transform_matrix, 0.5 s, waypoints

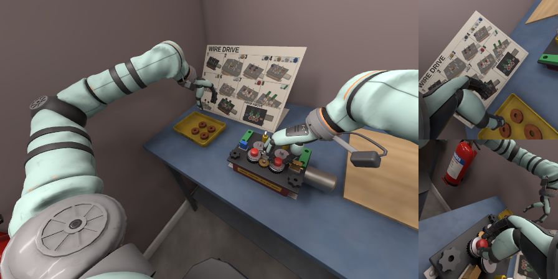R 450 56 103, 0 0 -100, -13 99 0, 15, tips 13 26 104, 20 53 105, 5 53 105. L 553 345 143, 0 1 -100, -97 22 0, 48, tips 13 -9 105, 20 -70 105, 5 -70 106. Base. Camera 191 52 414, 54 47 -70, 55 -83 -13
right matrix: -0.992 -0.128 0.000 0.450 -0.128 0.992 -0.004 0.056 0.000 -0.004 -1.000 0.103; gripper: 0.015; thumb: 0.013 0.026 0.104; index: 0.020 0.053 0.105; middle: 0.005 0.053 0.105
left matrix: -0.223 -0.975 0.001 0.553 -0.975 0.223 0.005 0.345 -0.005 0.000 -1.000 0.143; gripper: 0.048; thumb: 0.013 -0.009 0.105; index: 0.020 -0.070 0.105; middle: 0.005 -0.070 0.106
base: 0.000 0.000 0.000

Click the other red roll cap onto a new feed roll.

right matrix: -0.992 -0.127 0.001 0.450 -0.127 0.992 -0.004 0.057 0.000 -0.004 -1.000 0.120; gripper: 0.007; thumb: 0.013 0.030 0.104; index: 0.020 0.051 0.105; middle: 0.006 0.049 0.104
left gripper: 0.049; middle: 0.005 -0.070 0.105
